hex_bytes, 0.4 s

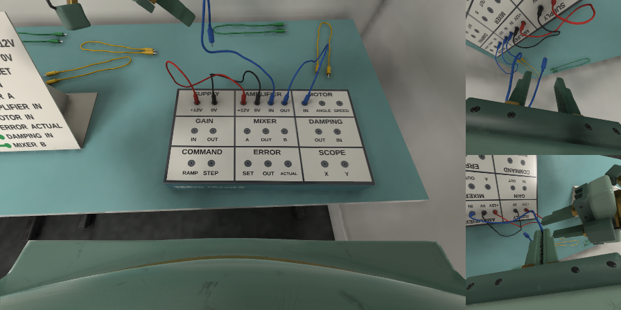R -34 148 344, -45 89 -9, -86 -46 -23, 3. L -90 210 355, 47 79 39, -64 -1 77, 40. Base. Head 0 66. Camera 498, 0 91 40, 100 0 0

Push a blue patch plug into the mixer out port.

800800800800800800FF383680B92780C7C37F6A3A800800800800800
